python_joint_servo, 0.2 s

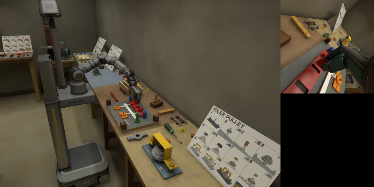R joints -12 63 -72 91 47 37 23, 449 -371 102, 0 -3 -100, 10 -99 3, 6, tips 13 30 105, 18 49 105, 3 48 105. Torso joints 583. Base. Camera -92 -1558 765, 39 82 -42, 91 -42 2
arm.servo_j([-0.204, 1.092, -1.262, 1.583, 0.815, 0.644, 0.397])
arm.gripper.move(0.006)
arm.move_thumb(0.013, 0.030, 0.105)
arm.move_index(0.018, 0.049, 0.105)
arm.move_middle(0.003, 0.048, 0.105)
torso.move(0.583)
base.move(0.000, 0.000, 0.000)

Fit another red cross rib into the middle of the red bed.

arm.servo_j([-0.182, 1.116, -1.215, 1.598, 0.840, 0.588, 0.388])
arm.gripper.move(0.000)
arm.move_thumb(0.014, 0.038, 0.102)
arm.move_index(0.018, 0.044, 0.104)
arm.move_middle(0.003, 0.045, 0.104)
